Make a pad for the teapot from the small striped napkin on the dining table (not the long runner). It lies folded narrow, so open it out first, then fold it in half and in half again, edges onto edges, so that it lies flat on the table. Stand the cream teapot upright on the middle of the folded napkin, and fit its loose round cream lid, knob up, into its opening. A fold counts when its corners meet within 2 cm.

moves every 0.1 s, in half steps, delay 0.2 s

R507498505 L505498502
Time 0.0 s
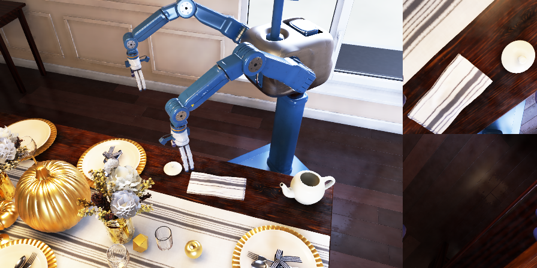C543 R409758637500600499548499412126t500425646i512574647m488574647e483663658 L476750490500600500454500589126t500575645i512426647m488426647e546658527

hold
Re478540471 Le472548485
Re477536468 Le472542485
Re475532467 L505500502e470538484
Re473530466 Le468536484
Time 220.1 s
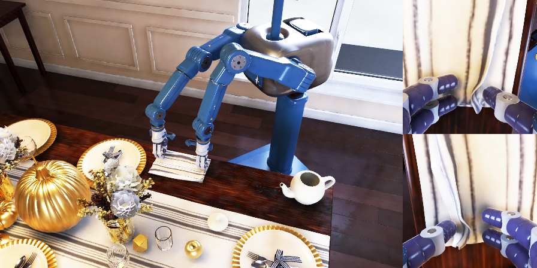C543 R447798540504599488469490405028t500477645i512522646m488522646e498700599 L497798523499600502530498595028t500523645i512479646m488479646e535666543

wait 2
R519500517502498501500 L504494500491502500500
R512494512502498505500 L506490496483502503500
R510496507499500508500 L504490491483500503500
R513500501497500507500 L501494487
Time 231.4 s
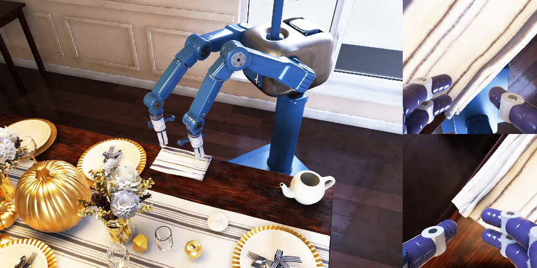C543 R445789553506600498544495410024t500479645i512520647m488520646e498686602 L488789533503598518459484590036t500527645i512474647m488474647e535665546

R512498503496466498500 L481500509496466494500
R511500505496466498500 L481498509498466495500
R511500505495466498500 L481498509498466495500
R513500506495466498500 L481498509495466496500
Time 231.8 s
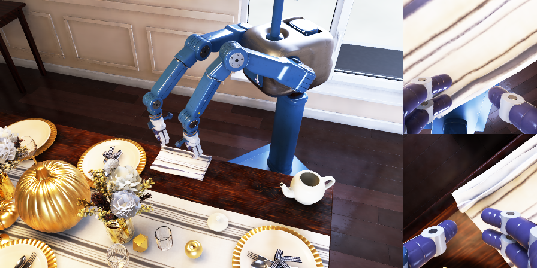C543 R445788552507600496568492427024t500479645i512520647m488520646e498687602 L482789534502599515434490574036t500527645i512474647m488474647e533668548

R515500506496466498500 L480498511495464496500
R515500506496466498500 L480498511495464496500
R515500506496466498500 L481498509497466497500
R515502506496466498500 L481498509497466497500
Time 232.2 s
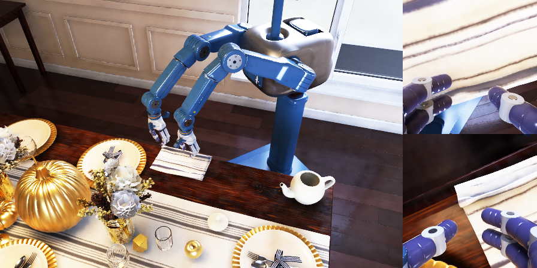C543 R444788551508600494582490444024t500479645i512520647m488520646e497687602 L478789535503599513418495557036t500527645i512474647m488474647e532670550

R515502506496466498500 L481498509497466497500
R516502507496468498500 L484498511497468497500
R519504511499480497500 L492498508499480497500
L499498506500494500500
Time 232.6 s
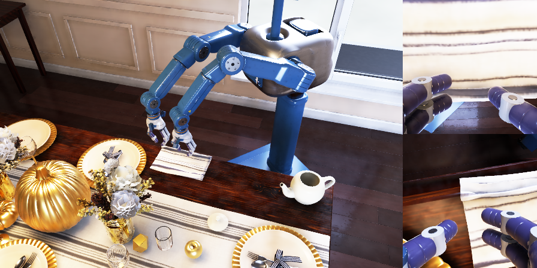C543 R444787550509599492594489468024t500479645i512520647m488520646e497688603 L473789536503599510406499533036t500527645i512474647m488474647e531673550

R519504513
L505496504
hold
hold
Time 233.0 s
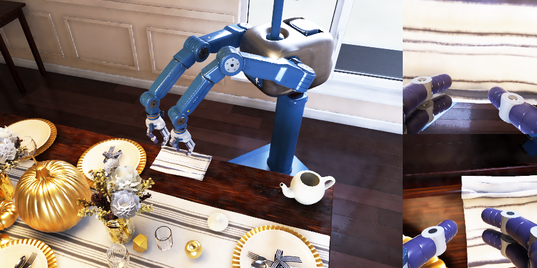C543 R444787550509599493594489469024t500479645i512520647m488520646e496689603 L473789536503599510405499532036t500527645i512474647m488474647e531674550

hold
L505498504
hold
L505498504
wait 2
L506516507496500498500
L508534512495498496500
L508536512497498497500
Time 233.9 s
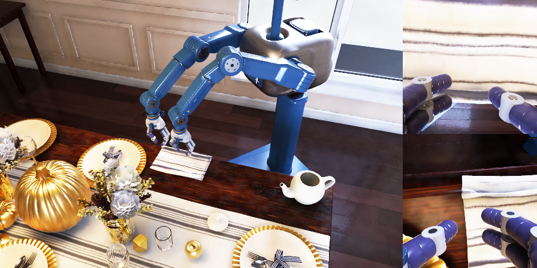C543 R444787550509599493594489468024t500479645i512520647m488520646e496689603 L473792536504600509405501532036t500527645i512474647m488474647e530675550

L507528510496500498500
L504520506
L504514506
L507508505
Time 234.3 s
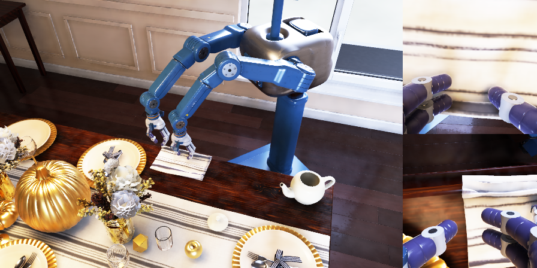C543 R444787550509599492594489468024t500479645i512520647m488520646e497689603 L473798537505600507405503531036t500527645i512474647m488474647e528680551

hold
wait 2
Lt500496500i500505500m500505500
hold
Lm500505500
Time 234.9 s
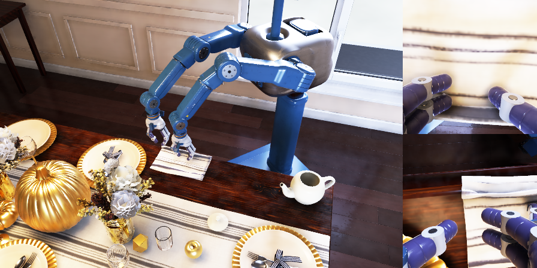C543 R444787550509599493594489468024t500479645i512520647m488520646e496689603 L473799537505600506405503531035t500527645i512475647m488475647e528681550

Lt500496500i500505500m500505500
L504500506501500498500t500496500i500505500m500505500
Lm500505500
L504502506499502497500t500496500i500505500m500505500
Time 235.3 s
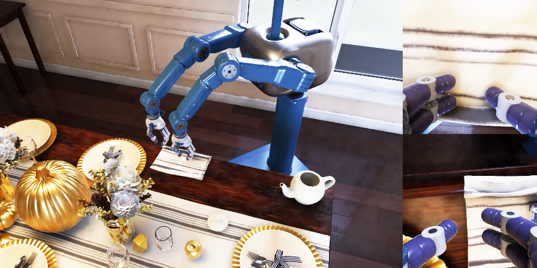C543 R444787550509599493594489468024t500479645i512520647m488520646e496689603 L473799537505600506405503531026t500523645i512479646m488480647e528681550

Lt500496501i500505500m500505500
Lm500505500
Lt500496501i500505500m500506500
Lt500495500i500505500m500506500
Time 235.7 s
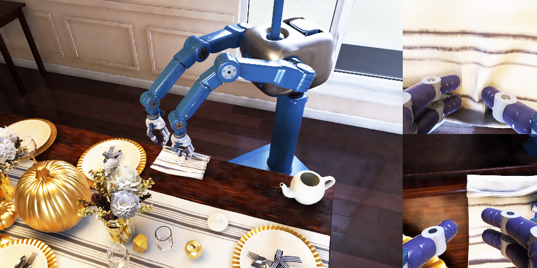C543 R444787550509599492594489468024t500479645i512520647m488520646e496689603 L473799537506600505405504531017t500519645i512484647m488486647e528681551

L508502506t500495500i500505500m500506500
Lt500495500i500505500m500506500
Lt500495500i500505500m500506500
Lt500495500i500505500m500506500
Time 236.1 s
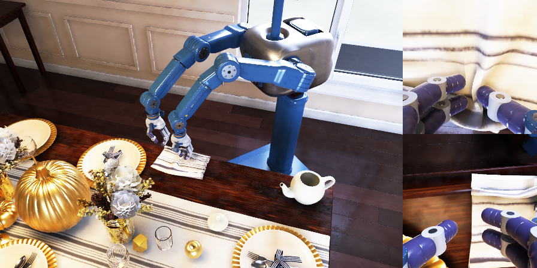C543 R444787550509599493594489468024t500479645i512520647m488520646e496689603 L473799537506600505405504531005t500513645i512489647m488493647e528681551

Lt500495500i500505500m500505499
Lt500495500i500505500m500504499
Lt500497500i500506500
Lt500500499i500506499
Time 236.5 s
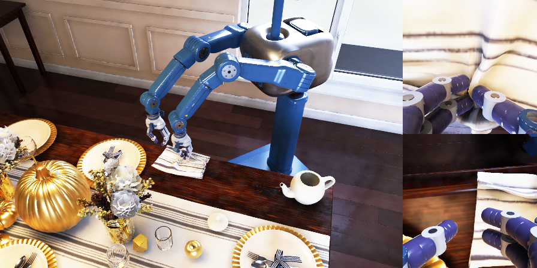C543 R444787550509599493594489468024t500479645i512520647m488520646e496689603 L473799537506600505405504531000t500510646i512493647m488497647e528681551

Lt500496498i500502499m500504498
Lt500491496i500505497m500508496
Lt500486494i500508496m500511495
Lt500485493i500509495m500512494
Li500509496
